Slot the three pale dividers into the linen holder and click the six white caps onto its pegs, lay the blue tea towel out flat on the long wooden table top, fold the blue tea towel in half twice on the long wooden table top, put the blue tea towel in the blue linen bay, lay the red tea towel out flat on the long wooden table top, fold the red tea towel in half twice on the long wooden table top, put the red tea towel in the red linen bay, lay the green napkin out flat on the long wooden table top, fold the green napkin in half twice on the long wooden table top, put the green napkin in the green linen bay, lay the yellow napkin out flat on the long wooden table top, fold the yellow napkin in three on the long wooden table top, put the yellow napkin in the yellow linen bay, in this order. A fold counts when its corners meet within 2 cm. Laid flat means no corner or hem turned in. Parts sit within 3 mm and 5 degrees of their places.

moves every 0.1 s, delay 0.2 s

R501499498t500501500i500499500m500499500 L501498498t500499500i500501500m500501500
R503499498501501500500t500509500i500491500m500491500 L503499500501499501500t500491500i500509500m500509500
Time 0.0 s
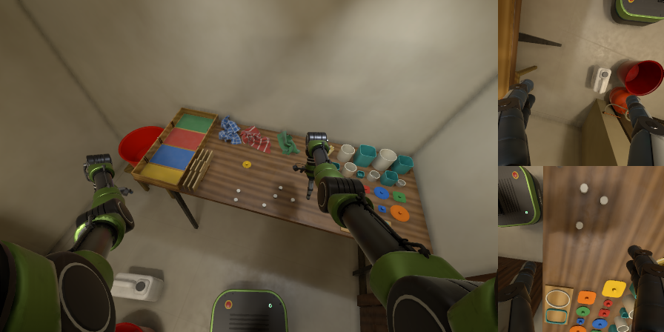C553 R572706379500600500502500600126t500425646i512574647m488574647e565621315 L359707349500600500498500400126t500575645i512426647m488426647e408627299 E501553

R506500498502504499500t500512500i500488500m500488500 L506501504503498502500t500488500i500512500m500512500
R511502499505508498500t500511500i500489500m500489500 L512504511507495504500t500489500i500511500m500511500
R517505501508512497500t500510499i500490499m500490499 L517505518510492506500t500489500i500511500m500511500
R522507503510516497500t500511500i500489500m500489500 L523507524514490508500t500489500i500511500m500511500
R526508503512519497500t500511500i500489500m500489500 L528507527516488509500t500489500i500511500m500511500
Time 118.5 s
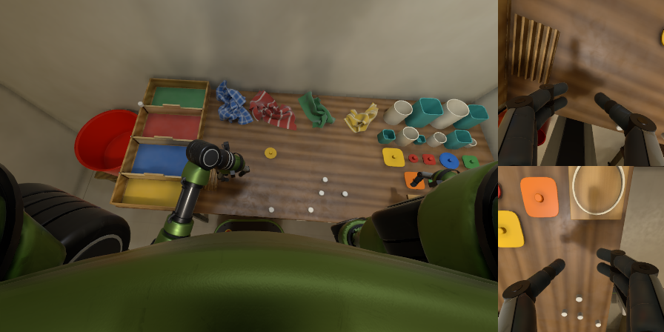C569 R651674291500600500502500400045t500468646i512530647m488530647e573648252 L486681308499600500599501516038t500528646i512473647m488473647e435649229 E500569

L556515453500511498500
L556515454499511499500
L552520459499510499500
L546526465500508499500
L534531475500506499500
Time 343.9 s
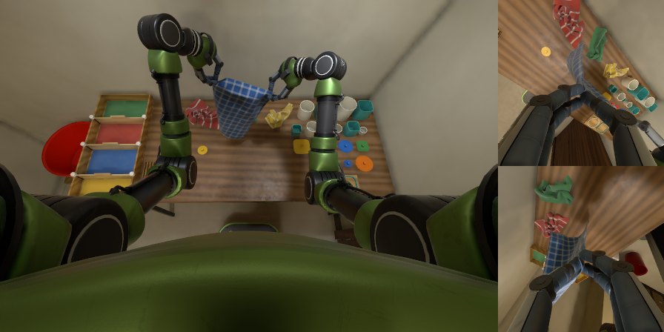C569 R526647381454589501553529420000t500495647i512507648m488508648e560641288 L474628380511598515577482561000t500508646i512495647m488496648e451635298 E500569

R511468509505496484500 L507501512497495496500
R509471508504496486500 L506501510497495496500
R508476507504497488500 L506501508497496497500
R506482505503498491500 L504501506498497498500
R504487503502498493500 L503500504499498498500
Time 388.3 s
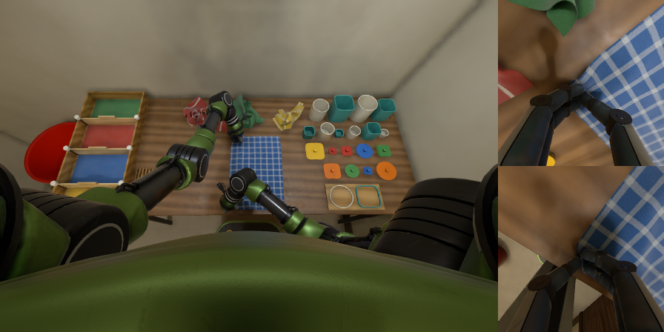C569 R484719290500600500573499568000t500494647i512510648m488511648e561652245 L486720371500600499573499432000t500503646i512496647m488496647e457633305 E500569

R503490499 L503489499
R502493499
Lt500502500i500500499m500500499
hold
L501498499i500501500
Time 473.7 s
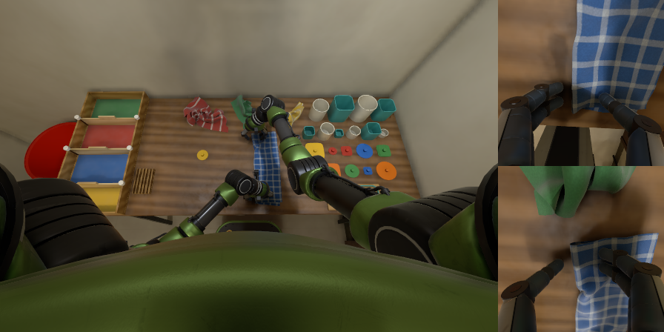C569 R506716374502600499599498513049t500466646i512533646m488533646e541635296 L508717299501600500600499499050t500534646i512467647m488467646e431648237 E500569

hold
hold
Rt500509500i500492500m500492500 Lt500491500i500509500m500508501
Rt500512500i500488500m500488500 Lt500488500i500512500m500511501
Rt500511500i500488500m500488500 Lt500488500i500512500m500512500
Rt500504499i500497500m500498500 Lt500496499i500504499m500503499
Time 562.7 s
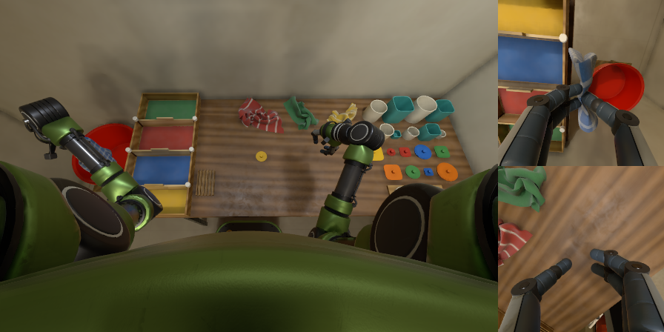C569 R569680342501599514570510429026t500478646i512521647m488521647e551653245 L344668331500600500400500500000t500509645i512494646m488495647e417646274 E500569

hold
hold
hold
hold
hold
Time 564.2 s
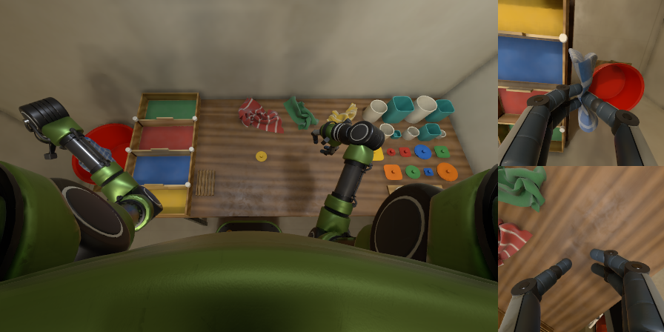C569 R569680342501599514570510429026t500478646i512521647m488521647e551653245 L344668331500600500400500500000t500509645i512494646m488495647e417646274 E500569

hold
hold
hold
hold
hold
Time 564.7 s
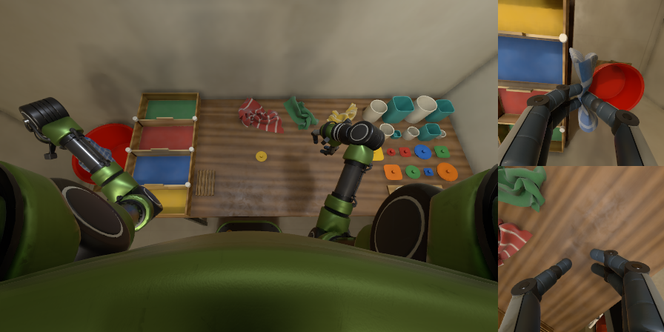C569 R569680342501599514570510429026t500478646i512521647m488521647e551653245 L344668331500600500400500500000t500509645i512494646m488495647e417646274 E500569

hold
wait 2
L503502498
L505505497
L509510496
L514514495
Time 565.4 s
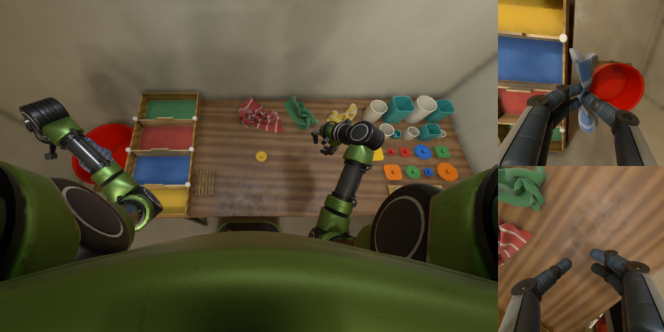C569 R569680342501599514570510429026t500478646i512521647m488521647e551653245 L344668331500600500400500500000t500509645i512494646m488495647e417646274 E500569

L519515495
L524515496
L528513498
L531512499
L532511499
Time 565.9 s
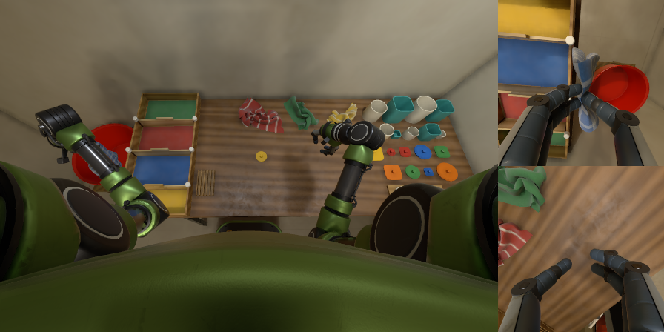C569 R569680342501599514570510429026t500478646i512521647m488521647e551653245 L350674330500600500400500500000t500509645i512494646m488495647e422648270 E500569

L531512499
L530513498
L530515498
L530516499
L530516499
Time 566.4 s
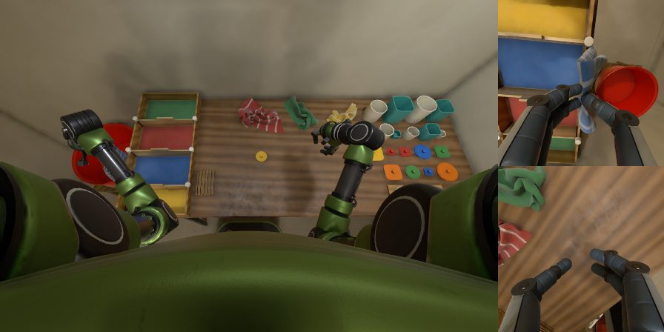C569 R569680342501599514570510429026t500478646i512521647m488521647e551653245 L362679330500600500400500500000t500509645i512494646m488495647e429650265 E500569

L530517500
L530518500
L529519500
L528520499
L526520499
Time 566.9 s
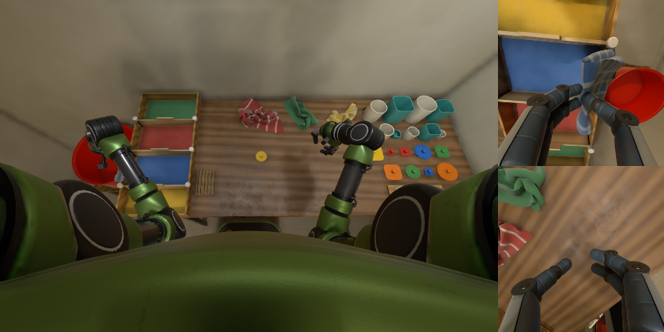C569 R572681339500599514570510429026t500478646i512521647m488521647e554654242 L376686325500600500400500499000t500509645i512494646m488495647e437653255 E500569

L526520500
L524520500
L522519499
L519516499
L514512499
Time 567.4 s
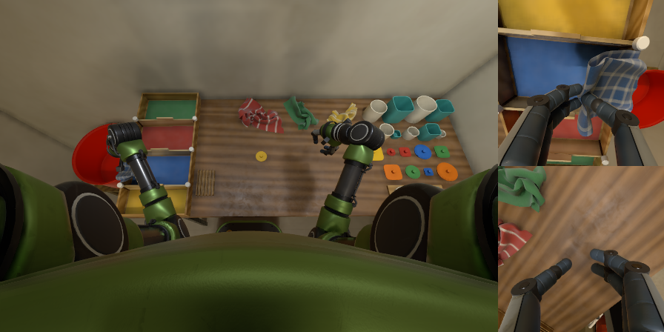C569 R572681339500599514570510429026t500478646i512521647m488521647e554654242 L386694325500600500400500499000t500509645i512494646m488495647e442654250 E500569

L509507500
hold
L502501499
hold
hold
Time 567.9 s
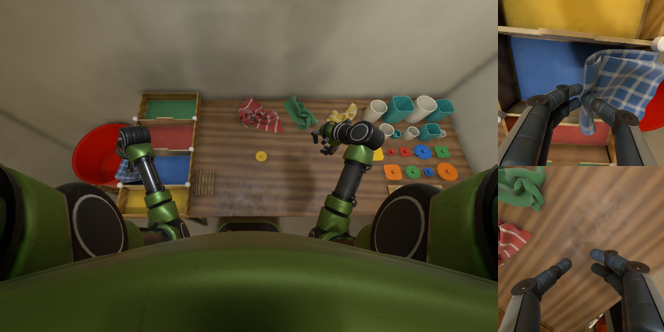C569 R572681339500599514570510429026t500478646i512521647m488521647e554654242 L390698325500600500400500499000t500509645i512494646m488495647e443654247 E500569

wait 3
L502499499
L504498500
L507496500
L510494500
L512493500
L514492499
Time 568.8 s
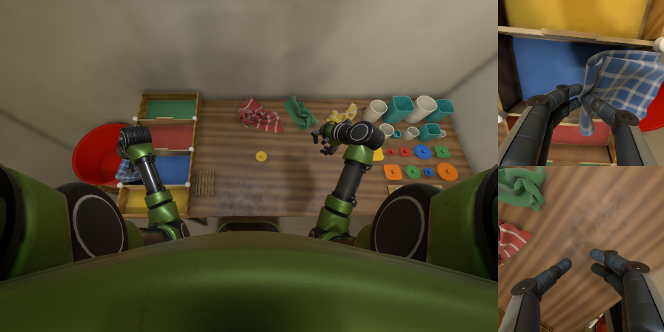C569 R572681339500599514570510429026t500478646i512521647m488521647e554654242 L391698325500600500400500499000t500509645i512494646m488495647e443654247 E500569

L515493499
L516494500
L515496500
L515497501
L512498501
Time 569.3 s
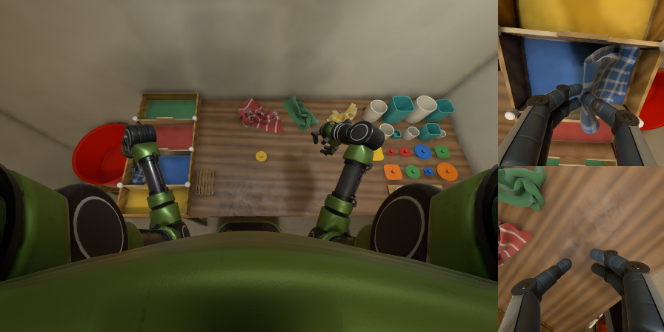C569 R572681339500599514570510429026t500478646i512521647m488521647e554654242 L396696326500600500400500499000t500509645i512494646m488495647e444654246 E500569

L509498500
L506499500
hold
hold
hold
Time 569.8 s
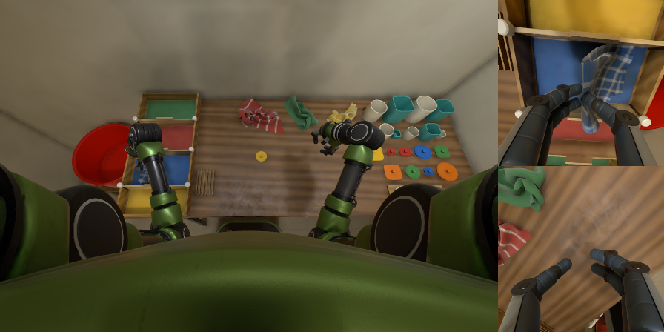C569 R572681339500599514570510429026t500478646i512521647m488521647e554654242 L401695326500600500400500499000t500509645i512494646m488495647e444654245 E500569

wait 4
L499500499
hold
hold
L500499499
hold
hold
hold
L501501499
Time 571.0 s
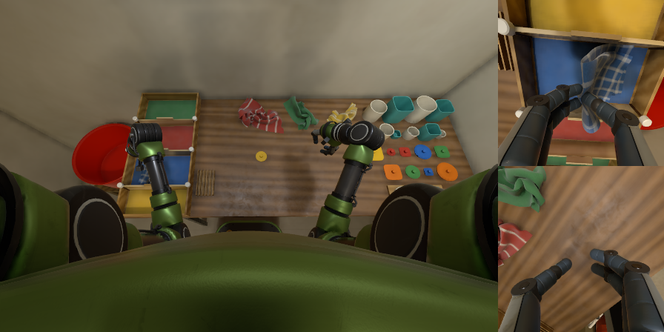C569 R572681339500599514570510429026t500478646i512521647m488521647e554654242 L401695326500600500400500499000t500509645i512494646m488495647e444654245 E500569

L503504499
L506508499
L508512498
L510516498
L510517499
L511518499
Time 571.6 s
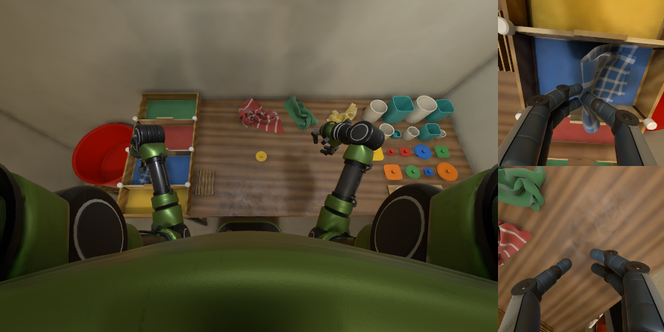C569 R572681339500599514570510429026t500478646i512521647m488521647e554654242 L403698326500600500400500499000t500509645i512494646m488495647e444654244 E500569

L510518498
L510518498
L510518497
L509518497
L509519498
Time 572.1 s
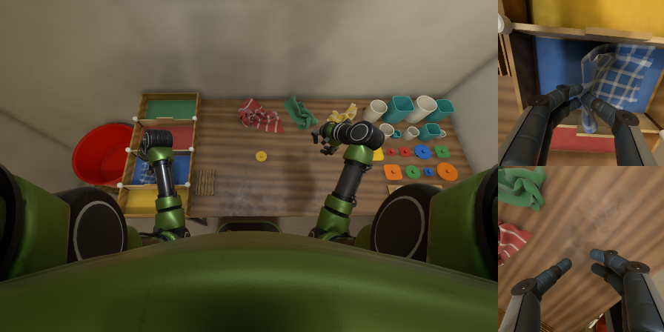C569 R572681339500599514570510429026t500478646i512521647m488521647e554654242 L407705326500600500400500499000t500509645i512494646m488495647e445654243 E500569

L508519498
L508519498
L507519498
L506518499
L504515499
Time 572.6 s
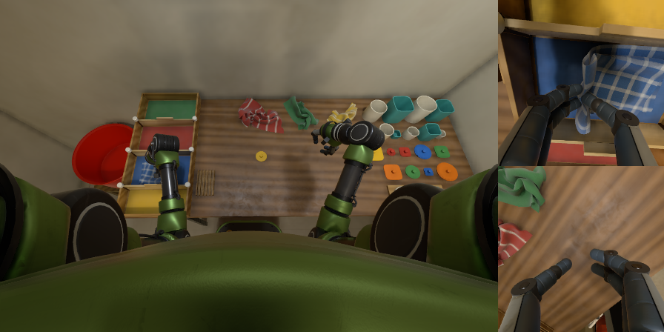C569 R572681339500599514570510429026t500478646i512521647m488521647e554654242 L410712325500600500400500499000t500509645i512494646m488495647e445654241 E500569

L503511499
L502507499
hold
hold
hold
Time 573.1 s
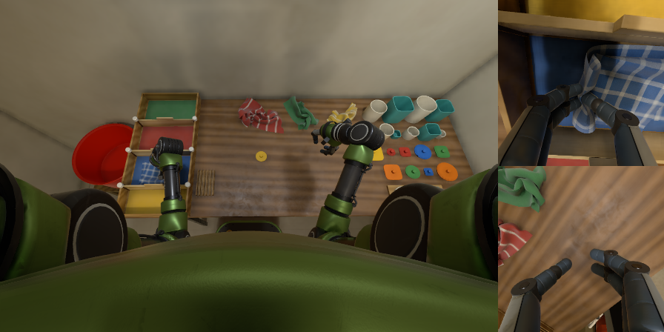C569 R572681339500599514570510429026t500478646i512521647m488521647e554654242 L411717325500600500400500499000t500509645i512494646m488495647e445654241 E500569

hold
Lt500497498i500502499m500503498
L500500498t500505500i500494500m500494499
Lt500514500i500485500m500484499
Lt500516501i500482501m500481500
Lt500513500m500484500
Lm500492500
Li500497500
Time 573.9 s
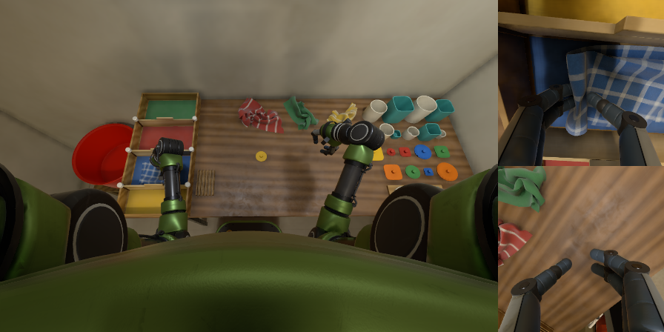C569 R572681339500599514570510429026t500478646i512521647m488521647e554654242 L411718325500600500400500499020t500520645i512482646m488483646e445654241 E500569

hold
hold
L501499499
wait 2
L502499499500500498500
L504499499500500496500
